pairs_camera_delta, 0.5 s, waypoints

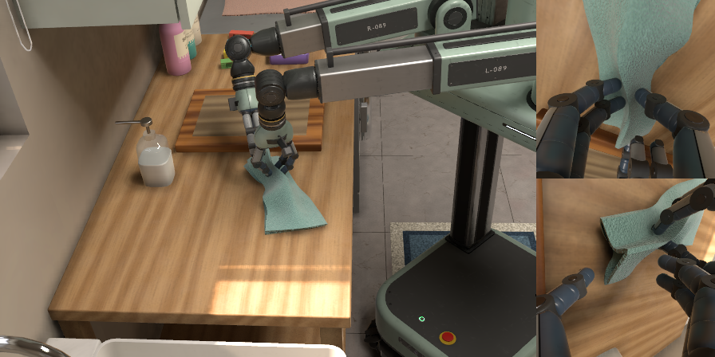R -30 -72 1676, 17 98 7, 9 6 -99, 70, tips 0 -44 145, 12 43 147, -12 43 146. L 19 -24 1623, 6 68 73, -93 31 -21, 12, tips 0 19 146, 12 -12 146, -12 -7 148. Camera 1051, -9 -78 -62

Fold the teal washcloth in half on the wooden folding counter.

R: position x=+2 y=+22 z=+2 rotation rx=-0.1 ry=+0.0 rz=+0.1 grip=+1 thumb thumb_x=+0 thumb_y=+0 thumb_z=+0 index index_x=+0 index_y=+0 index_z=+0 | L: position x=+0 y=+0 z=+0 rotation rx=+0.0 ry=+0.0 rz=-0.1 grip=-12 thumb thumb_x=+0 thumb_y=-9 thumb_z=-3 index index_x=+0 index_y=+3 index_z=-1 middle middle_x=+0 middle_y=+8 middle_z=-3
